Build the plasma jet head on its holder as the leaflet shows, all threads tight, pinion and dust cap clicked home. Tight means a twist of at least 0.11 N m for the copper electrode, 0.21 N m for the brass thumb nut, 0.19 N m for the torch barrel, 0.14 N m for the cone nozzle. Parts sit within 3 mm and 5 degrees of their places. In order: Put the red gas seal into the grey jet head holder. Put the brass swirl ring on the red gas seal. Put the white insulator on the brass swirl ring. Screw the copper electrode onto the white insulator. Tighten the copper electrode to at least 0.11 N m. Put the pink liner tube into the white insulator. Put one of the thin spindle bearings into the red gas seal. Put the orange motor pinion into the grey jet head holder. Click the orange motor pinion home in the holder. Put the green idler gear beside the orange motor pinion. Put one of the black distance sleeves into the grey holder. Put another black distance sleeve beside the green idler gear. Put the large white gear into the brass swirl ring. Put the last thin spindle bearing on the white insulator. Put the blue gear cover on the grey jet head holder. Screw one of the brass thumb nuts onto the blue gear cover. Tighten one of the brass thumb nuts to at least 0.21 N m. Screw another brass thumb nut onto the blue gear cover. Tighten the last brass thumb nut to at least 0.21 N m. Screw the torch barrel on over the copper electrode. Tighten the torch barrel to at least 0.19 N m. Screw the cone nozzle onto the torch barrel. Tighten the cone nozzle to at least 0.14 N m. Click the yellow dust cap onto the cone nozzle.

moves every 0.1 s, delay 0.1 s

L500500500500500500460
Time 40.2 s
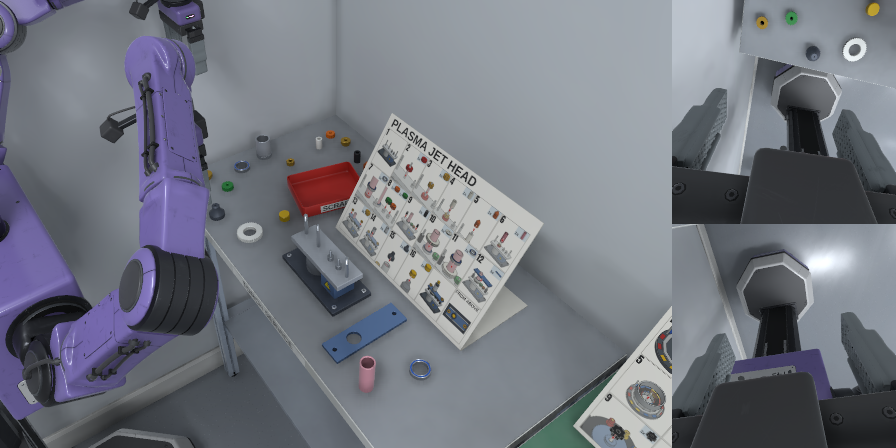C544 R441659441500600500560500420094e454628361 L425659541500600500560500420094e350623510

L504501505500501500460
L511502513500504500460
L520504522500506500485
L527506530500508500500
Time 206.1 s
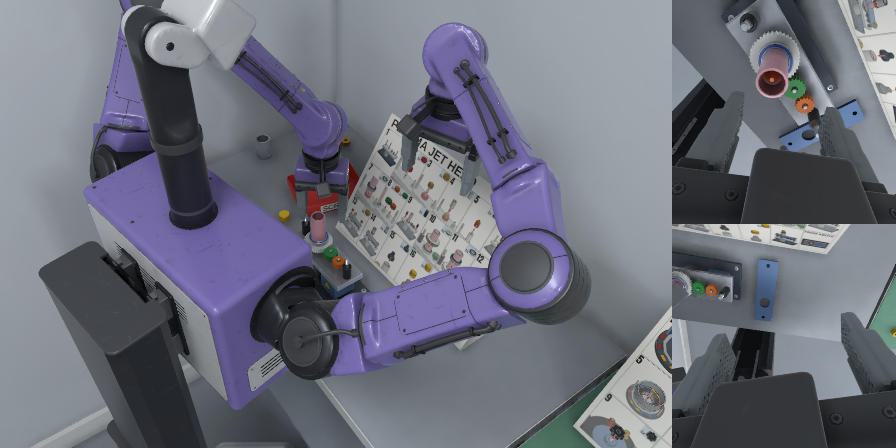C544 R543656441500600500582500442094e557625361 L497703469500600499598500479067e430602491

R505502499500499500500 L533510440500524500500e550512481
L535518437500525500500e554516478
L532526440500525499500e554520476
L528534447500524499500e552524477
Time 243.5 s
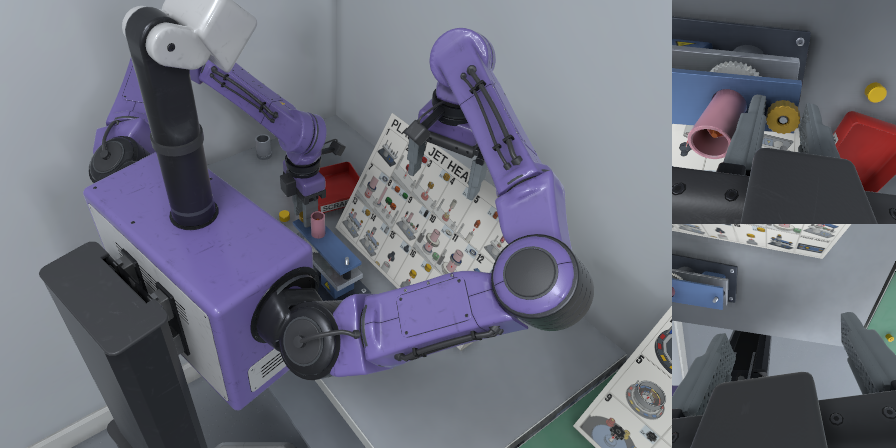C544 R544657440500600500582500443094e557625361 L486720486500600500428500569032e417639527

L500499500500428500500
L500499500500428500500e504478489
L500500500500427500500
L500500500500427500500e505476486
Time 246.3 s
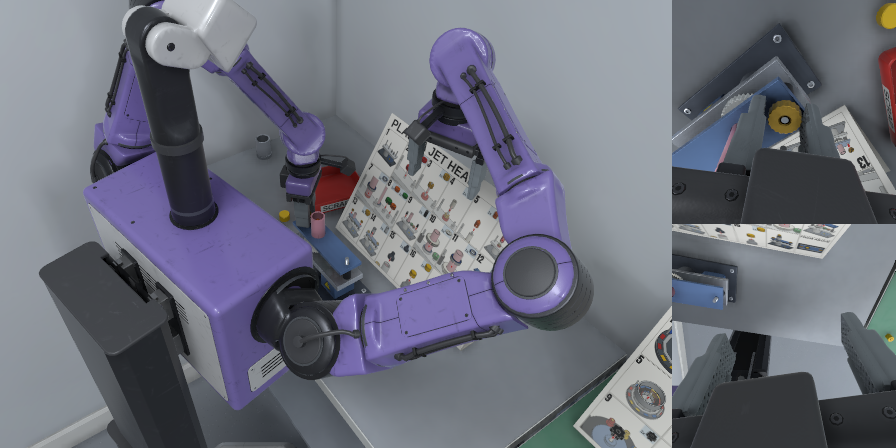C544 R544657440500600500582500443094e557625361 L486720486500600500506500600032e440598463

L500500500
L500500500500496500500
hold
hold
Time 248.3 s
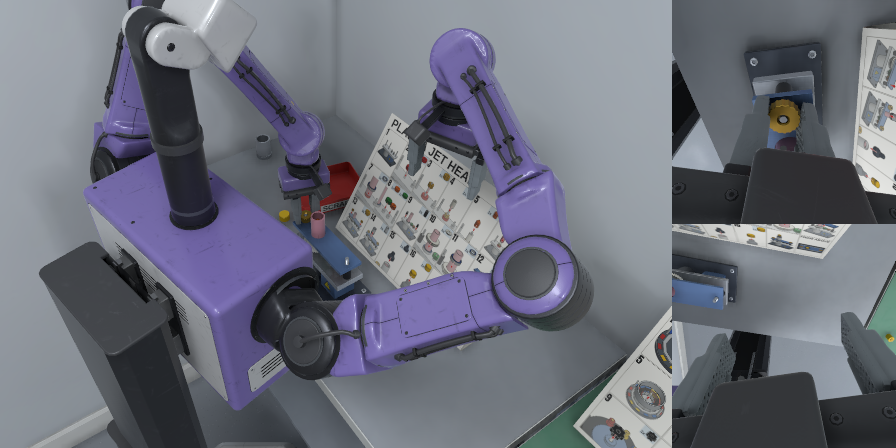C544 R544657440500600500582500443094e557626361 L486720486500600501600500507026e432600485

L500499500499575500500
L500499500499575500500e483521546
L500499500500575500500
L500499500500576500500e484527543
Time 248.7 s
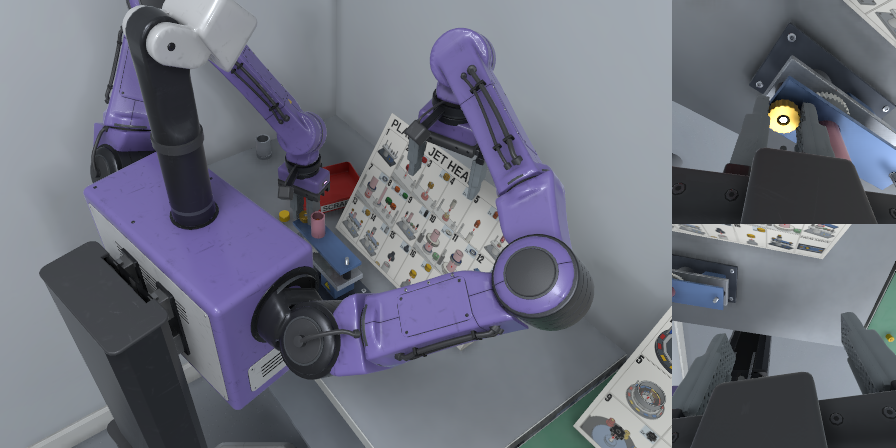C544 R544657441500600500582500443094e557625361 L486720486500600500565500424026e427606498

L500499500500576500500
L500499500500576500500
L500499500500575500500e487531534
L500499500499575500500
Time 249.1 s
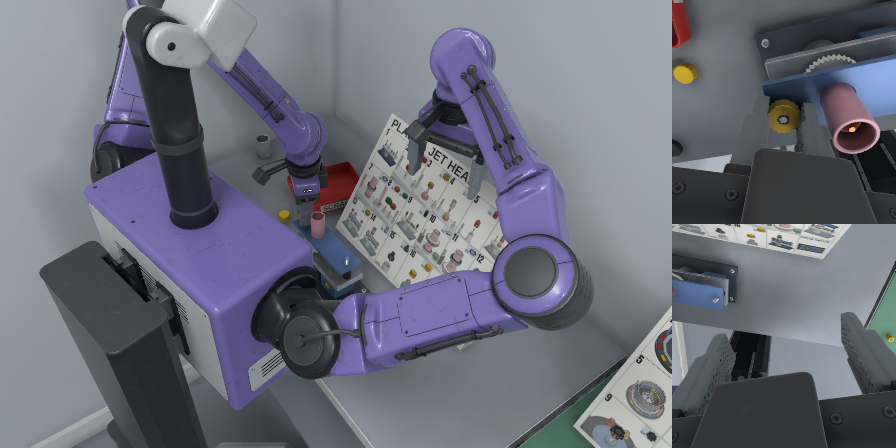C544 R544657441500600500582500443094e557625361 L486720486500600501488501401026e423615510

L500499500499575500500
L500499500499576500500e490531526
L500499500500576500500
L500499500500576500500e492530521
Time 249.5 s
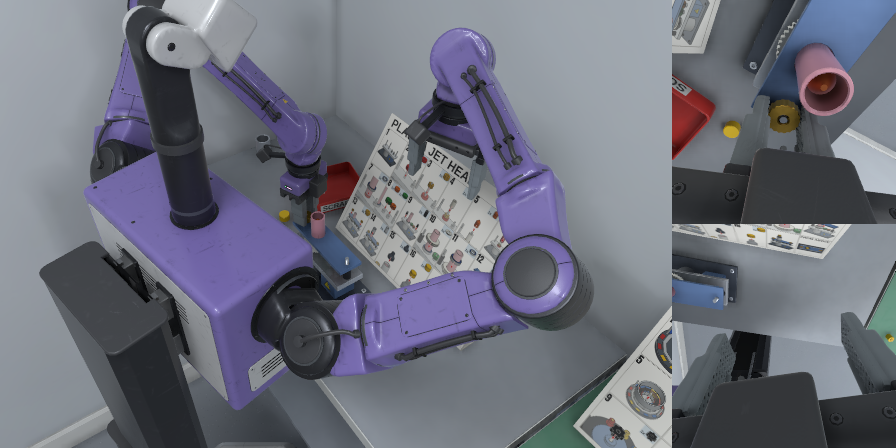C544 R544657440500600500582500443094e557625361 L486720486500600500425500433026e420624519

L500499500500576500500
L500499500499576500500
L500499500499575500500e494527514
L500499500500575500500
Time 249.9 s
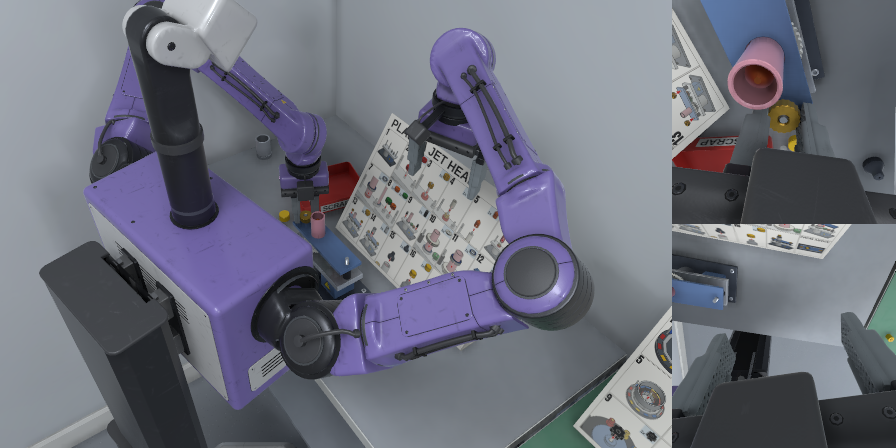C544 R544657440500600500582500443094e557625361 L486720486500600500400500510026e418633524

L500499500500576500500e496525511
L500499500500576500500
L500499500500576500500e497524509
L499499500500576500500
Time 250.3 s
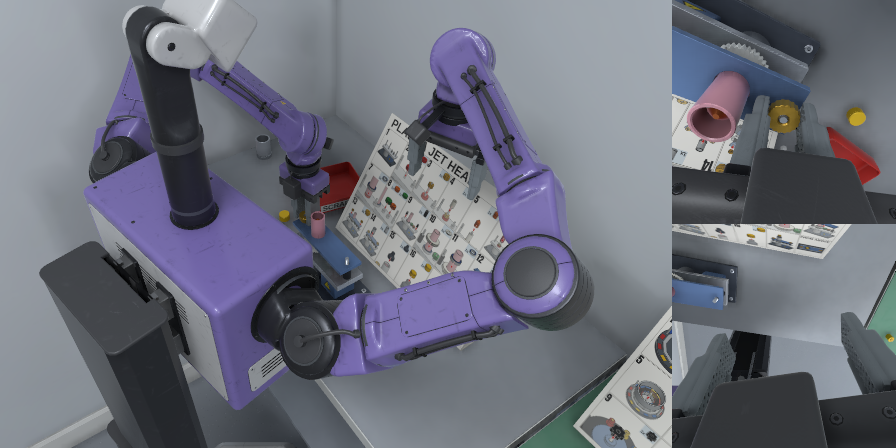C544 R544657440500600500582500443094e557625361 L486720486500600500439500579026e417640527

L499499500500577500500
L499499500500575500500e498522506
L499500500500560500500
L499500500500541500500
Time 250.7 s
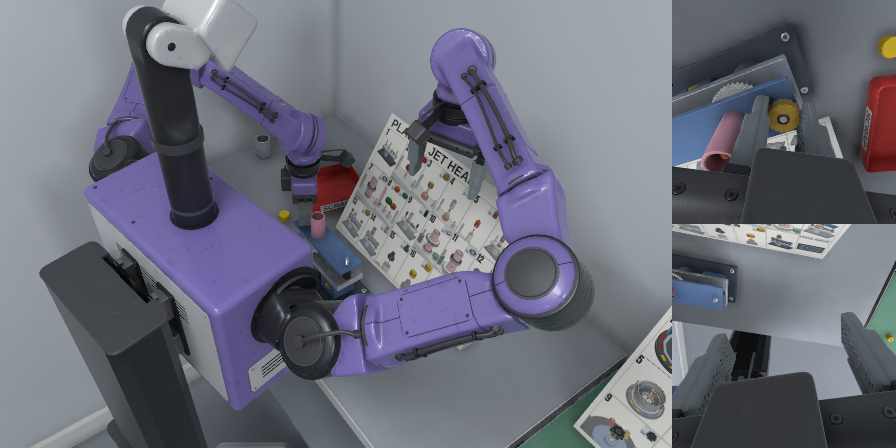C544 R544657440500600500582500443094e557625361 L486720486500600500513500599026e416647529

L500500500500523500500
hold
L500500500
hold
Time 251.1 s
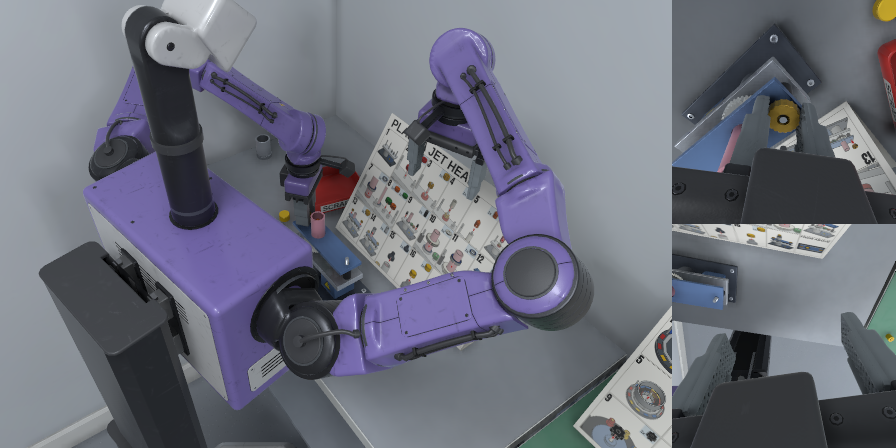C544 R544657440500600500582500443094e557625361 L486720486500600500530500595026e416648530

hold
hold
L500500500500502500515
hold
hold
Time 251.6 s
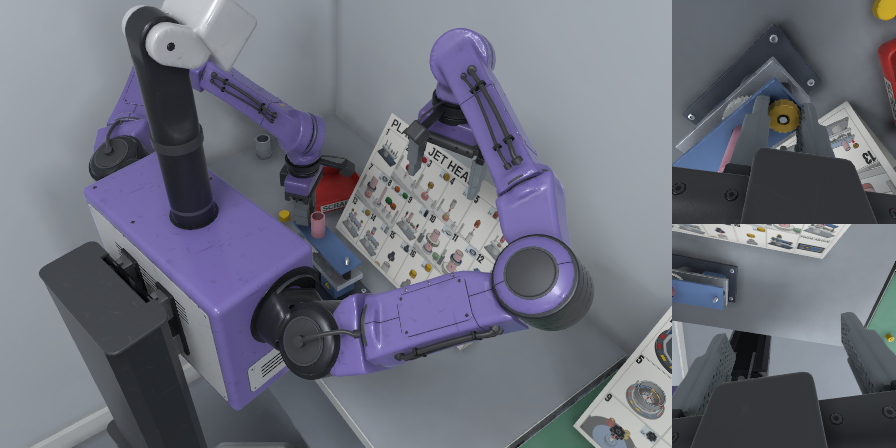C544 R544657440500600500582500443094e557625361 L486720486500600500531500595041e416648530

hold
L500494500500501500500
L500483500
L500471500
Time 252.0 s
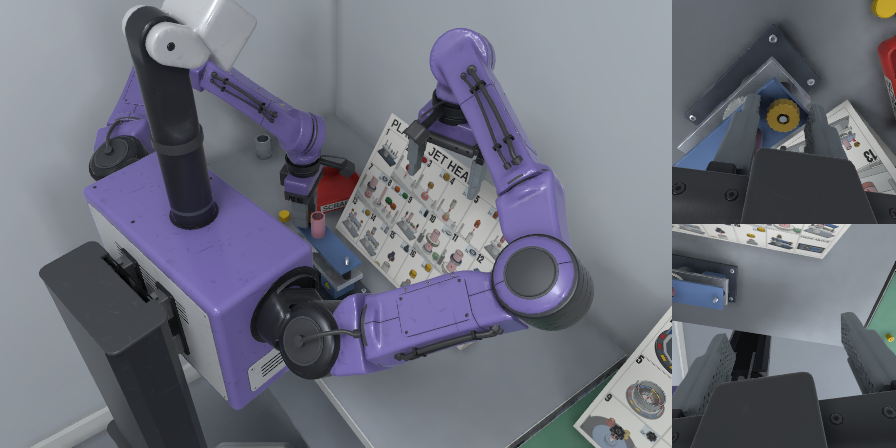C544 R544657440500600500582500443094e557625361 L486718486500600500532500595041e415648529

L499462500
L500464500500489500500
L500476500500469500500e496481494
L500488500500450500500e498482493
